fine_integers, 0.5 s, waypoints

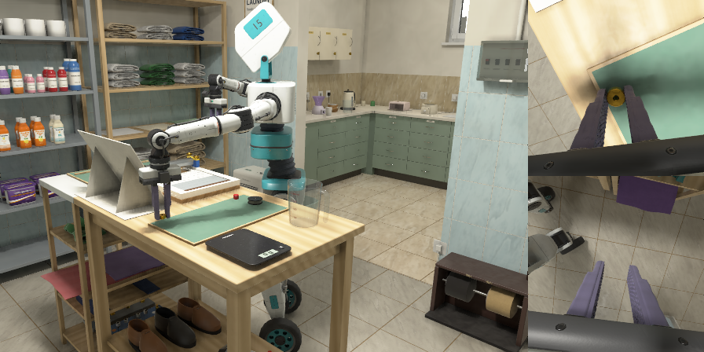R 353 -231 176, 0 0 -100, 80 -60 0, 34. L 362 717 43, 0 0 -100, -80 -60 -1, 24. Base. Camera -92 2108 572, 8 -96 -26, -100 -8 1
35258,-23078,17619,-28122,-13957,-51,3403,36203,71657,4348,-28043,14051,-42,2446,0,0,0

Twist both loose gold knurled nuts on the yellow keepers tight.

36728,-18556,17235,-25264,-18663,-3,3803,37346,65885,13678,-28192,13723,-5,1462,-1,5,5
